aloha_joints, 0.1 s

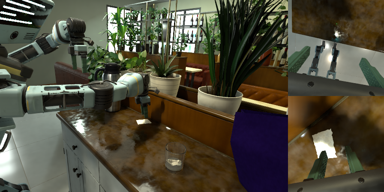R joints 112 19 -80 42 -105 87 -134, 710 -256 68, 13 -5 -99, -40 -92 -1, 40. L joints 142 4 -78 80 -67 107 -98, 430 -38 325, 0 0 -100, 0 -100 0, 110. Torso joints 405. Camera 70 -921 476, 65 69 -31, 74 -68 4
[2.477, 0.072, -1.362, 1.401, -1.163, 1.861, -1.706, 1.00, 1.961, 0.337, -1.398, 0.735, -1.825, 1.513, -2.344, 0.36, 0.405]

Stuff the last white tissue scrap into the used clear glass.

[2.477, 0.071, -1.362, 1.400, -1.163, 1.861, -1.705, 1.00, 1.939, 0.245, -1.413, 0.628, -1.847, 1.450, -2.359, 0.36, 0.405]
